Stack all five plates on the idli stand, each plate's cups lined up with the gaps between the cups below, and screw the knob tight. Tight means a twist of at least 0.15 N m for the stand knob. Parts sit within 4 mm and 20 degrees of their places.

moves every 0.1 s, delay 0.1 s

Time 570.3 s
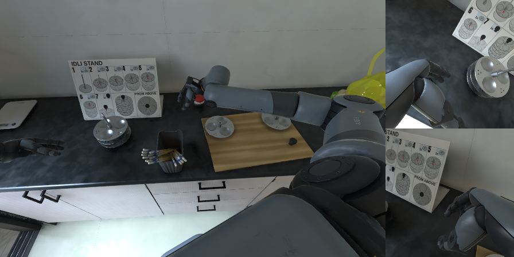C551 R498620384452586483478508597024t517518624i526574625m506544575r487540566e597570315 L379628331580558515552445435096t517513622i529394623m506393625r482393621e378559227

R545509503500502500500
R548514502500502500500
R550520500500502500500
R549526499500502500500
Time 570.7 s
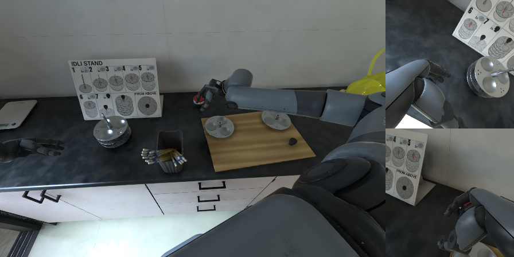C551 R518624386452586485482507598024t517518624i526574625m506544575r487540566e606561308 L379628331580558515552445435096t517513622i529394623m506393625r482393621e378559227

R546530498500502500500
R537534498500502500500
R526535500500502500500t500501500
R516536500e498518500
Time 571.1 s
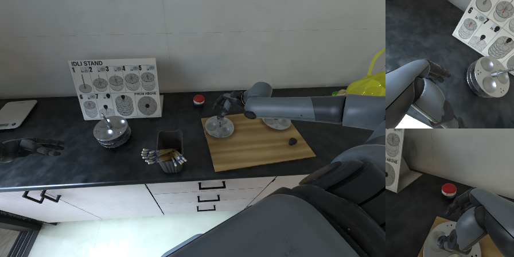C551 R537636385451586486485507599024t517518624i526574625m506544575r487540566e611557302 L379627331580559515552445435096t517513622i529394623m506393625r482393621e378559227

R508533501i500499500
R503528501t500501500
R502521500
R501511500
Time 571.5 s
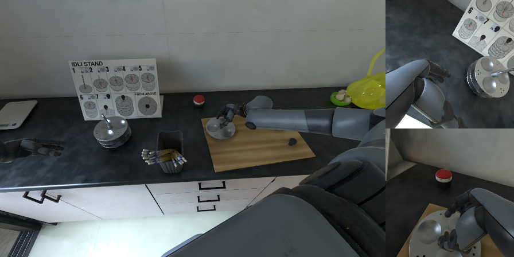C551 R541651385451586486485507599023t517519624i526573625m506544575r487540566e609566302 L379628331580559515552445435096t517513622i529394623m506393625r482393621e378560227

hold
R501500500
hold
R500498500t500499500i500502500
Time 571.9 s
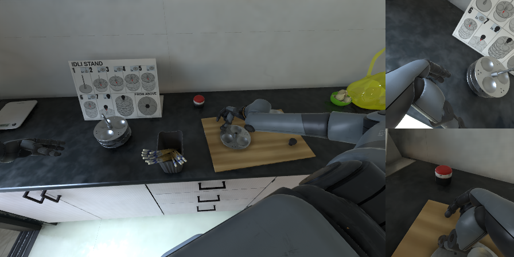C551 R542654385451586487486507599023t517519624i526573625m506544575r487540566e609568302 L379628331580559515552445435096t517513622i529394623m506393625r482393621e378559227

R500491500
R501484499t500498500
R501481499t500498500i500502500
R500482499t500498500
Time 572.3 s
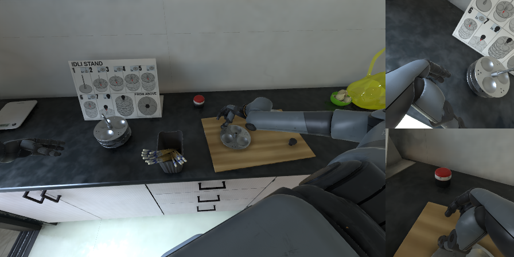C551 R542651385451586487486507599024t517518624i526575625m506544575r487540566e610565302 L379628330580559515552445435096t517513622i529394623m506393625r482393621e378559227

R499489500
hold
R500500500
hold
